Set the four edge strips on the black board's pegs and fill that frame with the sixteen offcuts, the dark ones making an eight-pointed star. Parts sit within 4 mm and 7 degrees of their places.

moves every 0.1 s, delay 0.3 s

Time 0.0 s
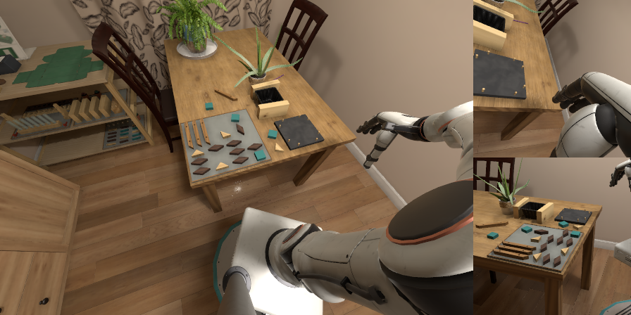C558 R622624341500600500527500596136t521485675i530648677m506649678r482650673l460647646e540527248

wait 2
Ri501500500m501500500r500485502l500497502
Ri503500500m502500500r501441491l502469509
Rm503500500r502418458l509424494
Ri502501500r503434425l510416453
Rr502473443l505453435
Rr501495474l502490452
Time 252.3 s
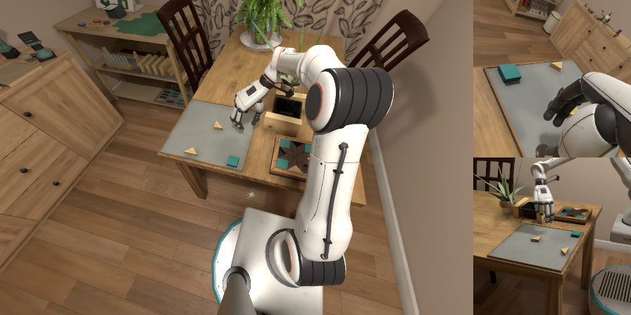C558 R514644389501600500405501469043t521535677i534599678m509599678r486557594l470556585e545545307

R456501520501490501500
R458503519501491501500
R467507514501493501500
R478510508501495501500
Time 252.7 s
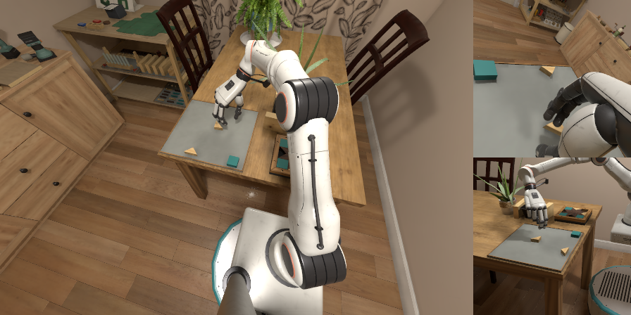C558 R491644398501600500412501452043t521535677i534599678m509599678r486557594l470556585e536557318

R489506503
R498501501501499501500
hold
hold
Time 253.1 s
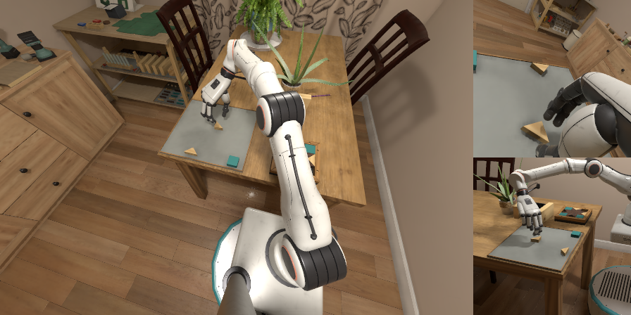C558 R478648404501600500417501444043t521535677i534599678m509599678r486557594l470556585e528571327

hold
hold
hold
hold
hold
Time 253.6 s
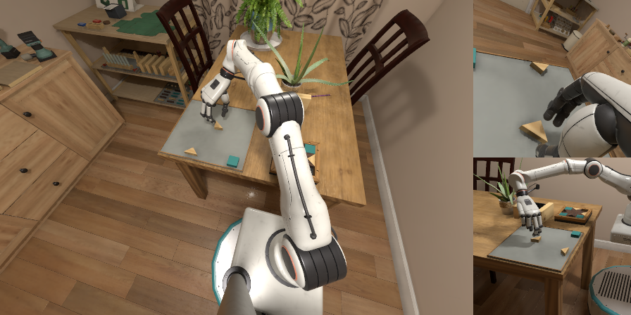C558 R477648404500600500417500444043t521535677i534599678m509599678r486557594l470556585e527572327

R499503493
R496507487
R495510487
R497512490
R499513493
R500512496
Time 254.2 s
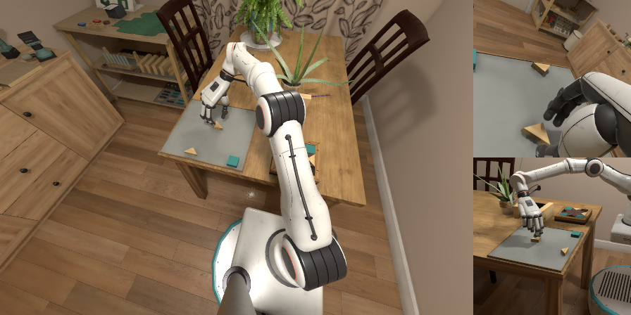C558 R476650402500600500417500444043t521535677i534599678m509599678r486557594l470556585e527570326

R501509498
R501507499
hold
hold
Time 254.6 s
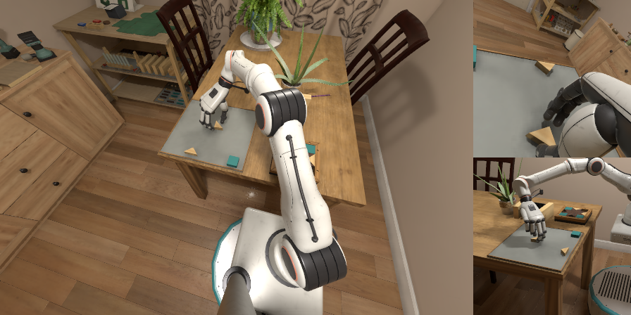C558 R475655399500600500417500444043t521535677i534599678m509599678r486557594l470556585e527568325

Rt500503500i500496500m500497500
Rt500505500i500494500m500494500
Rt500505500i500494500
Rt500505500i500494500m500494500
